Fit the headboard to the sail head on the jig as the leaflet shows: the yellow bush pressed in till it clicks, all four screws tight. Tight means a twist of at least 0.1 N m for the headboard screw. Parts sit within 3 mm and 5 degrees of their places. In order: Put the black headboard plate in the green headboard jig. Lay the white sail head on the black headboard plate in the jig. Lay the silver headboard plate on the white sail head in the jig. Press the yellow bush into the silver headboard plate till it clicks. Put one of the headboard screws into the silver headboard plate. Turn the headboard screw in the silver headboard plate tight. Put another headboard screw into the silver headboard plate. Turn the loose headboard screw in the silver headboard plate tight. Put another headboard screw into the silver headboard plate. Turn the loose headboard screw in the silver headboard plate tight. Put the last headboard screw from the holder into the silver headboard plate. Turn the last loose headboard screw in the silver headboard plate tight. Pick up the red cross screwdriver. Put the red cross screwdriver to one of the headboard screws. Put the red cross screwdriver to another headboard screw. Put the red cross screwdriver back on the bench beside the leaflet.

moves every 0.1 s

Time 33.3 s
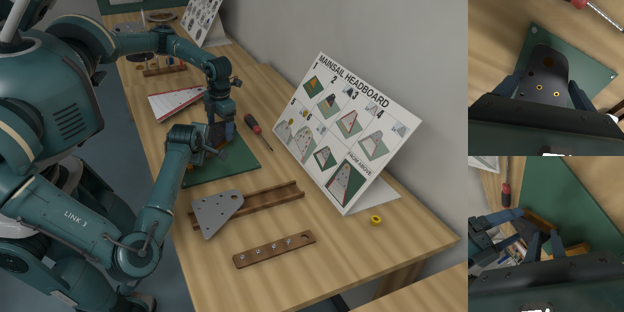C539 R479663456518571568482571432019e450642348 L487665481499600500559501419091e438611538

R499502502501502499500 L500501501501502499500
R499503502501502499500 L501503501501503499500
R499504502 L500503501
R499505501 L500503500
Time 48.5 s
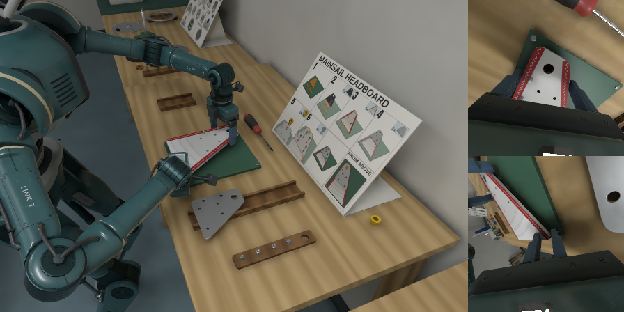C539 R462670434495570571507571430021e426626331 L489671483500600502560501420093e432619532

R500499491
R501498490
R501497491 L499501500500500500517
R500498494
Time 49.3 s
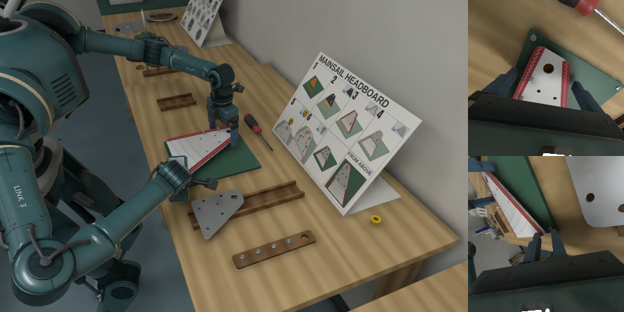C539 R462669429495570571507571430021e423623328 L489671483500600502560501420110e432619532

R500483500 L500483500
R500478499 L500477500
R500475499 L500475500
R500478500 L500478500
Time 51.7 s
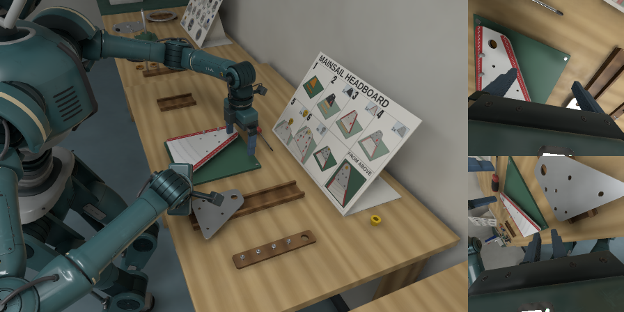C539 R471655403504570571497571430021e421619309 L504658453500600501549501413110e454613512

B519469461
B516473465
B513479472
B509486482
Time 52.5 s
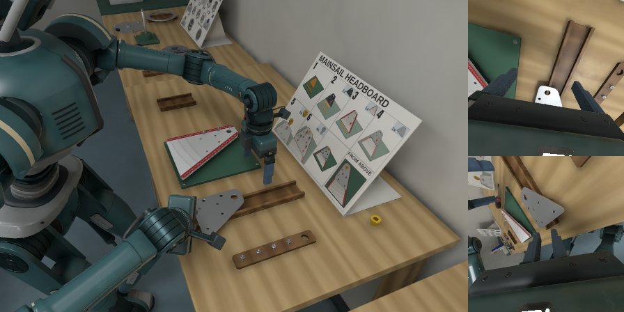C539 R475655381512570570490571431021e414619290 L513658427500600502540501408110e472613489

R510510482500503501500 L484500487500495500500
R512518481499504501500 L476500481500492500500
R512523486499504500500 L470500478499491500500
R509522495 L466501475499490500500e501501492
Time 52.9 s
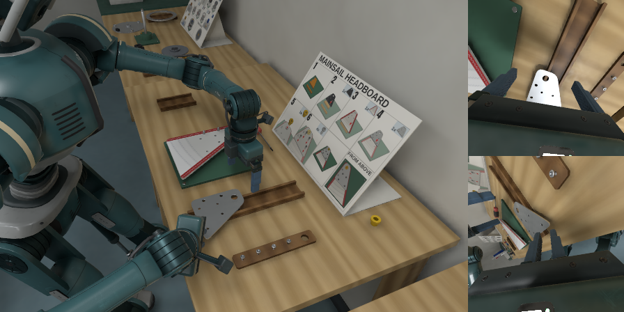C539 R481664374515571569485571431018e412619290 L501658418501600501551500414110e471615486

R505518501500501500500 L465503474499489500500e502499490
R502510502 L470508478500490501500
R501503501 L477513483500493501500
L487515490500496500500
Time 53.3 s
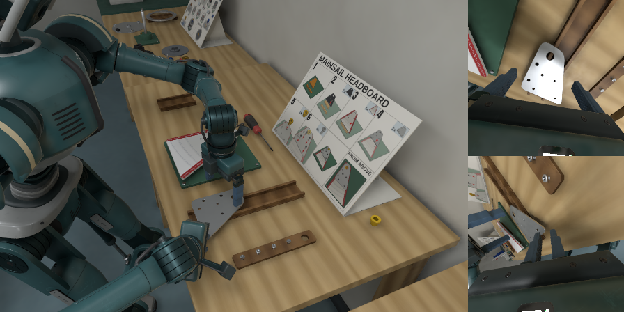C539 R482667375516571569485571431018e413622291 L490662409500600500561500421110e471617482

L494514496
L498509499
hold
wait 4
L501499500
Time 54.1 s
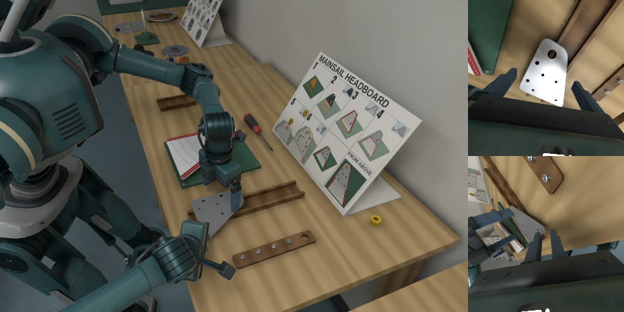C539 R481667375516571569485571431018e413622291 L489665409500600500562500421110e471619481

hold
hold
hold
R500505507500501501500 L500507499499500501500
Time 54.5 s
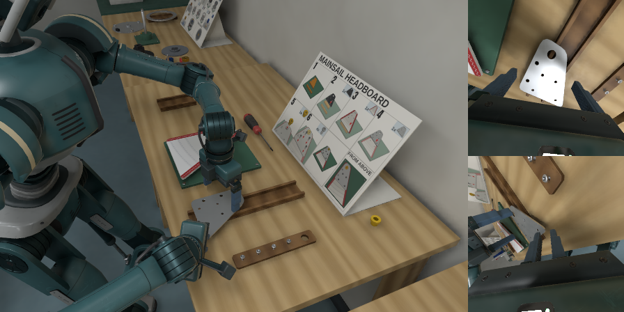C539 R482667375516571569485571431018e413622291 L489665409500600500562500421110e471619481

R500509513500502501500 L500514499499501501500
R500511515500502500500 L501516499
R500510514500502500500 L500514499500501500500
R501508512 L499513500
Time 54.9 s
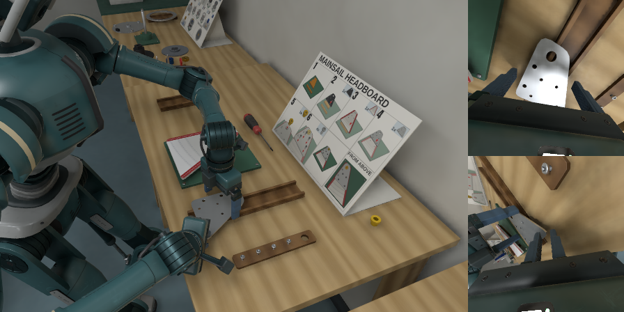C539 R481672381517571569482571431018e415625294 L489672408499600500561500420110e470622481

R502506509 L500511500
R502504508 L501507500
R501503507
R501502504
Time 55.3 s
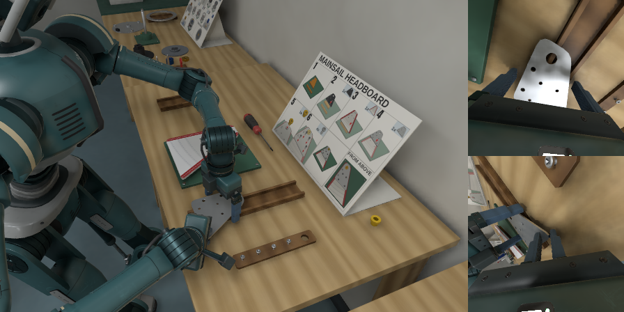C539 R482674385517571568482571431018e417628296 L489674408499600500561500420110e469623481

hold
hold
L500500500500500500476
hold
hold
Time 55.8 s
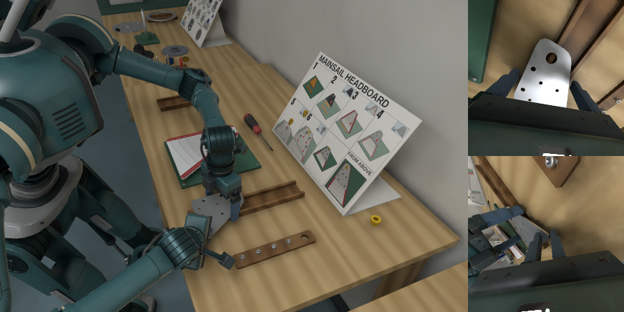C539 R482674385517571568482571431018e418628296 L489674408499600500561500420099e469623481

hold
hold
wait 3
R500496500 L500495500
R500492500 L500491500
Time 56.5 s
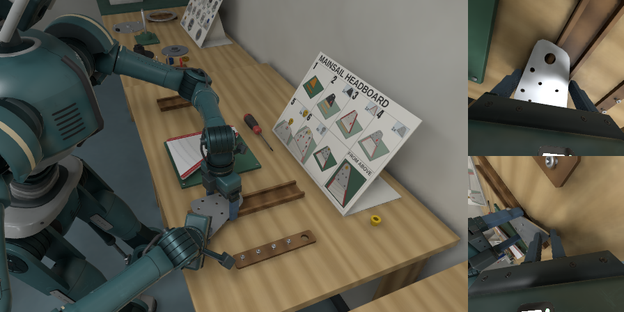C539 R482673385517571568482571431018e418628296 L489673408499600500560500420094e469623481

R500490500 L500489500
R500490500 L500490500
L500493500500500500490
hold
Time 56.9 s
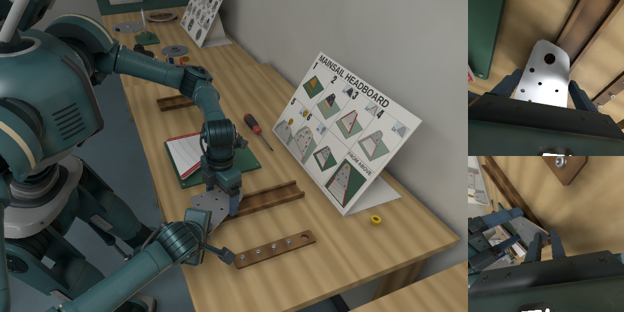C539 R482669385517571568482571431018e418627295 L489669408500600500561500420094e470621481

R500500500
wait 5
L500500499
hold
hold
hold
R500491503 L499491502
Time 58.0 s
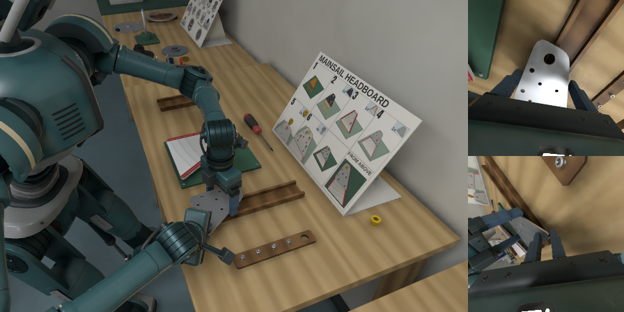C539 R482669385517571568482570431019e418627295 L489669408499600500560500420094e470621481

R500483506 L499483505
R499482514 L499482513
R499486524500501500500 L499486522
R499492532 L499492530
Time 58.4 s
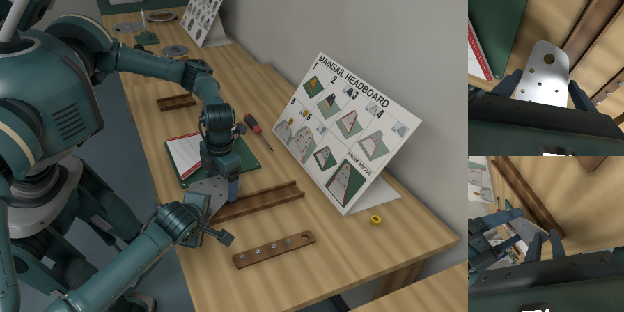C539 R482662392518571568481570431019e422627297 L489662416500600500560500420093e470619486

R498497535 L499497534
R498500537 L498499535500501501500
R498500537 L498500536
R498500536500501500500 L498500535
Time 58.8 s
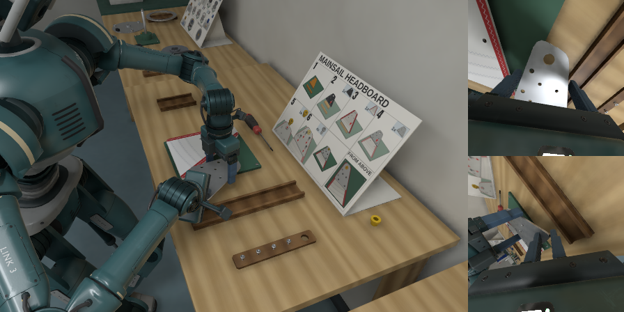C539 R481662408518571568481570431019e430633306 L488662431499600500560501420093e466618501

R498500536 L498500535
R498500536 L498500535500501500500
R499500537 L498500536
R499500536501501500500e517508528 L498499536
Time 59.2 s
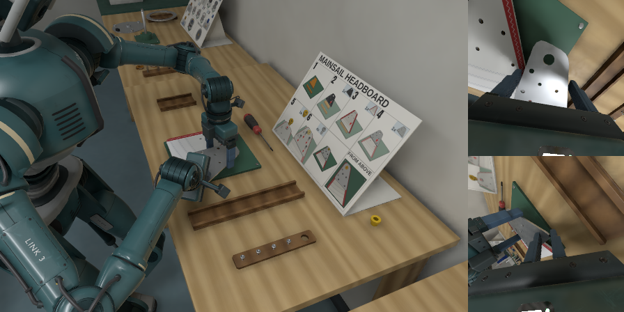C539 R480662424518571568481570431019e438638318 L487662447499600500559501419093e460617515

R498500536 L498500535
R498500535 L498500535
R499500536 L498500535500501500500
R499500536 L498500535
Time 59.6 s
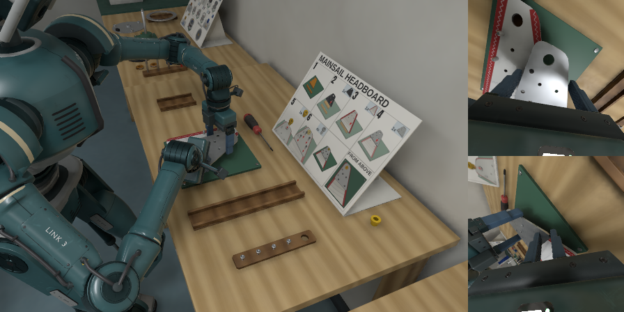C539 R479662440519571568480570432019e444641331 L487662463499600500558501419093e451614527

R498500536500501500500 L498500535
R498500535 L498500534
R498502532 L498501531
R499504524 L499504524
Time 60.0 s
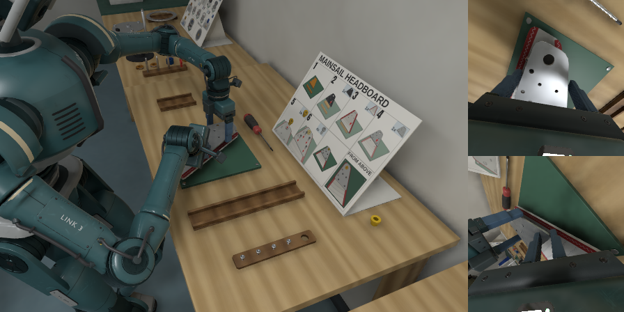C539 R478663454520571567480570432019e448643345 L486663477499600500558501419093e441610536

R500506516 L499506515
R500505508 L499504507500501500500
hold
hold
hold
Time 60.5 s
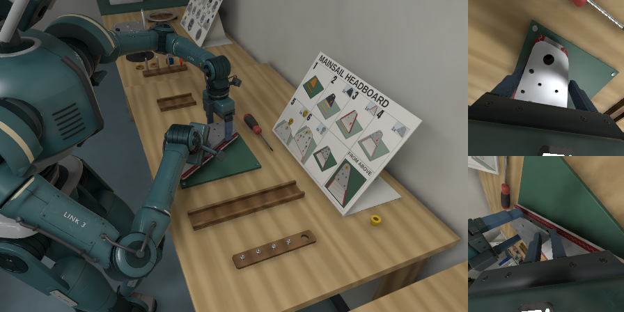C539 R478664457520571568480571432019e448644349 L486664480499600500558501418093e438610538

R500500500499501500500 L500500499498501500500
R500498501496502499500 L501500500496502499500
R500497501495502498500 L501500500495502498500
R500498500495501498500 L500500499494501498500
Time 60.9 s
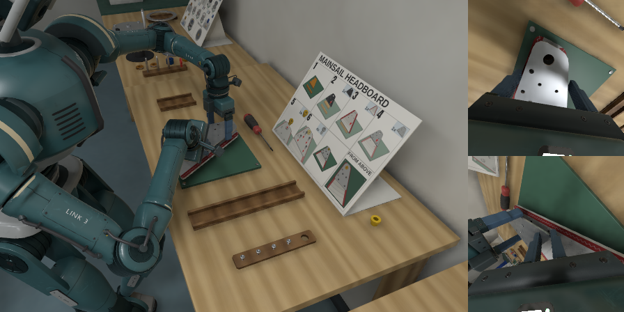C539 R478663457523574563480567429019e449643351 L486664480501600495556495417093e436609539

R500499500496500499500 L499501499495500499500
R500501500 L500501499
R500503500499500500500 L500502499
R500504500 L500504499
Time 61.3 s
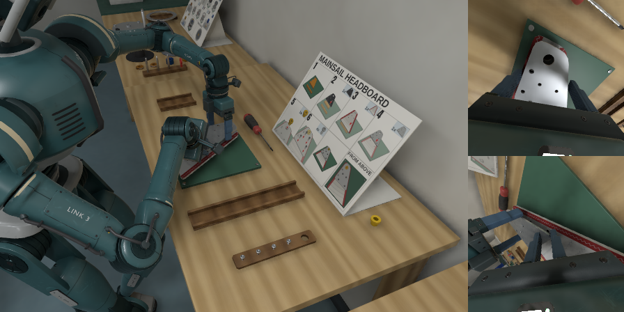C539 R478664457523576561480565427019e450642353 L486665480502600492556492418093e434609540

R500505500 L500504499
R500505500 L500504500
R500504500 L499503499
hold
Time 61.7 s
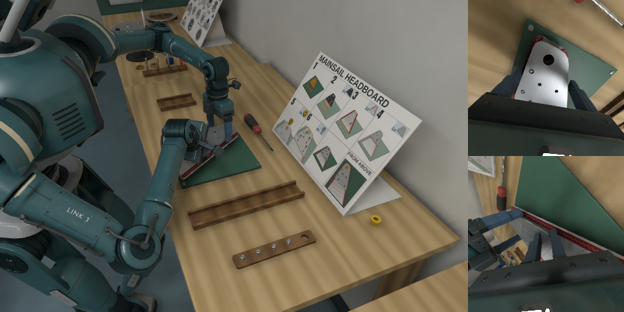C539 R478665457523576561480565427019e449643353 L486667480502600492556492418093e434610540

hold
hold
R499500496e501498495
R498500492e500498491 L500500499500500500500
R497500490 L500501499502500501500
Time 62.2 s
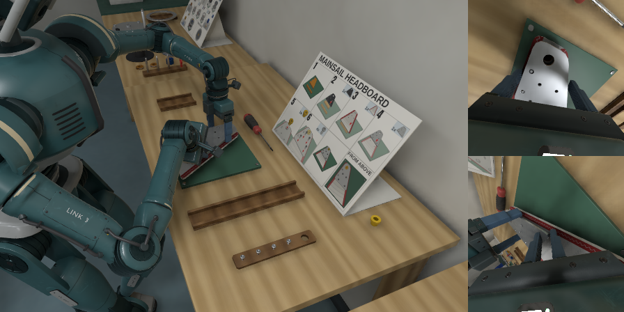C539 R477665456523576561480565427018e449643351 L486667480502600492556492417093e434610540

R496498490 L500502499504500502500
R501500502 L500499500499500499500
hold
hold
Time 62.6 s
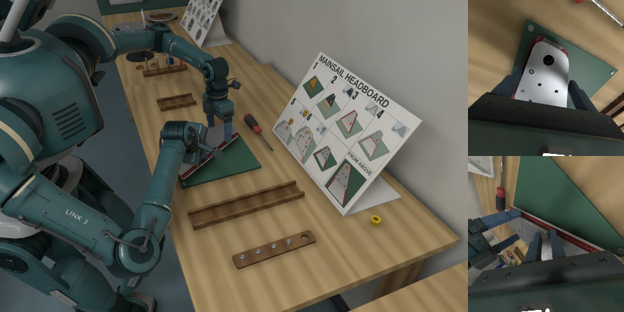C539 R477665456523576561480565427018e449643350 L486667480502600492556492417093e434609540

hold
R501500499
R500500499 L500500499500500501500
R498498494 L500501499502500502500
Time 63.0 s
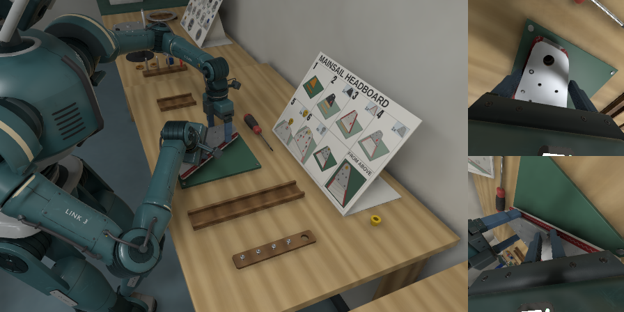C539 R477665455523576561480565427018e449643350 L486667480502600493556493417093e434610540

R497497490 L500502498504500502500
R497497489 L500503498505500502500
R497497491 L501503497504500502500
R498498494
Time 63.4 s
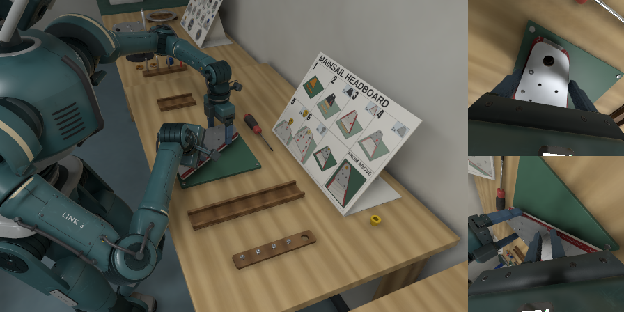C539 R476664451523576561480565427018e449643346 L486668481498600500556501417093e438611538

L500501497499500500517
hold
hold
hold
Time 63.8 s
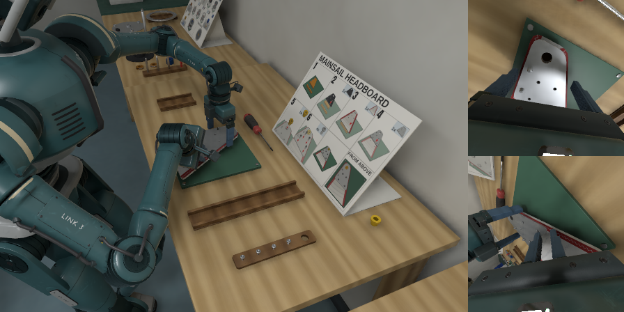C539 R476664450523576561480565427018e448643346 L486668480498600500556501417110e438611537

hold
hold
hold
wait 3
L500500501
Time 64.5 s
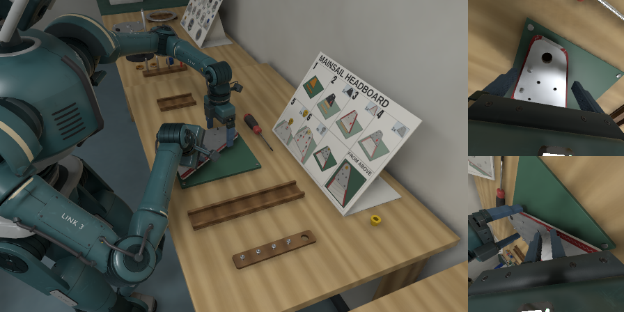C539 R476664450523576561480565427018e448643346 L486668480498600499556500417110e438611537

R499501501
hold
R500500500
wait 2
R500493499 L500494500
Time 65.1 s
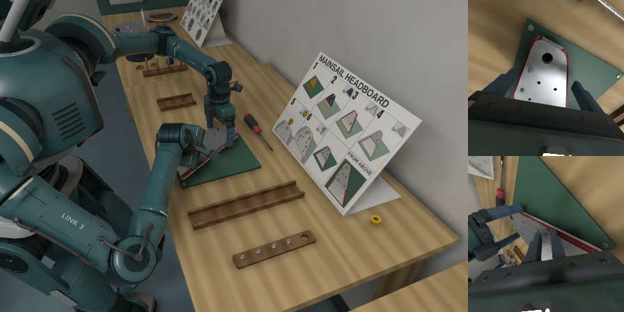C539 R476664451523576561480565427018e448643346 L486668480498600499556500417110e438611538

R500482499500500499540 L500485500
R501474492499500498540 L502474503501501497500
R502470483497501498540 L504467507502503494500
R503476468494502497540 L508467511504507489500
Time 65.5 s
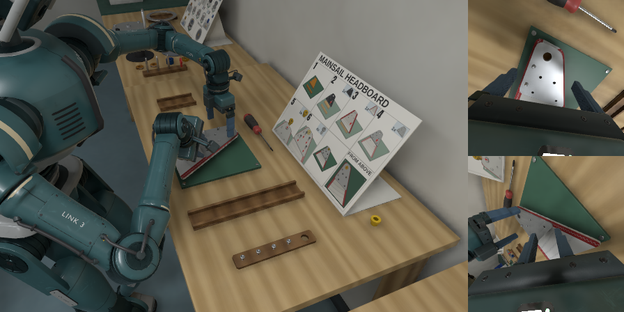C539 R476653447525576559481564426040e451639344 L487658481503600501554499416110e437608539

R505484453491502495540e503482468 L512470516506511484500
R506490443489502494540e498481459 L515472521508513479500
R507491437488503493540e492482455 L518472525509515476500
R507492434488503493540e487481454 L518472524508516475500
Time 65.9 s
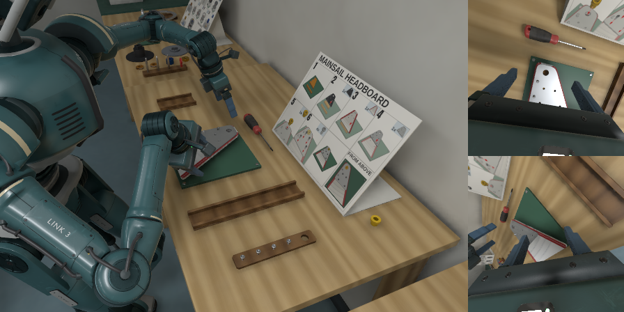C539 R479648423534582547483554418076e451631328 L493645490533594508536496407110e429601545

R507492433488503493535e482479452 L516473522508515476500
R507492433487503493500 L514477519507513480500
R507491434487503492500 L512481516506510483500
R507491434487503493500 L509485512505508487500
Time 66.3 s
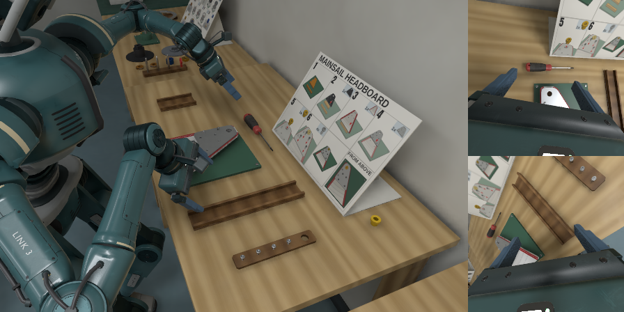C539 R482644394546584530485540410110e441622308 L500635499563578508515498401110e414595550

R507491433487503493500 L506489508503506490500
R507491433488503493500 L503493505501504494500
R507491434488503493500
R507490434487503493500e454471471
